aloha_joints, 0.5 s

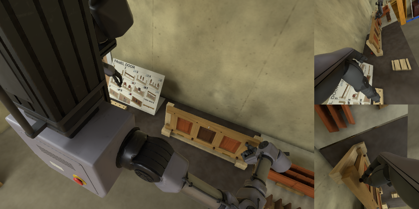R joints 4 57 81 88 -67 135, 506 -536 228, 78 56 -27, -30 -4 -95, 0, tips 10 42 124, 20 47 124, 5 44 70, -11 41 62, -27 39 56. L joints 22 41 107 -107 96 143, 438 259 372, -1 1 -100, -50 87 1, 96, tips 15 12 123, 26 -105 124, 5 -106 125, -16 -106 122, -40 -102 103. Torso joints 730. Base. Camera -195 -339 1141, 60 29 -74, 45 -89 2
[0.375, 0.715, 1.870, -1.867, 1.678, 2.490, 1.00, 0.015, 0.012, 0.123, 0.026, -0.105, 0.124, 0.005, -0.106, 0.125, -0.016, -0.106, 0.122, -0.040, -0.102, 0.103, 0.069, 0.992, 1.419, 1.533, -1.161, 2.357, 0.00, 0.010, 0.042, 0.124, 0.020, 0.047, 0.124, 0.005, 0.044, 0.070, -0.011, 0.041, 0.062, -0.027, 0.039, 0.056, 0.730, 0.000, 0.000, 0.000]

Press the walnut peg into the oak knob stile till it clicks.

[0.376, 0.715, 1.870, -1.867, 1.679, 2.490, 1.00, 0.015, 0.012, 0.123, 0.026, -0.105, 0.124, 0.005, -0.106, 0.125, -0.016, -0.106, 0.122, -0.040, -0.102, 0.103, -0.086, 1.073, 1.527, 1.642, -1.030, 2.211, 0.00, 0.015, 0.037, 0.124, 0.021, 0.058, 0.126, 0.005, 0.044, 0.074, -0.011, 0.040, 0.065, -0.027, 0.038, 0.059, 0.730, 0.000, 0.000, 0.001]
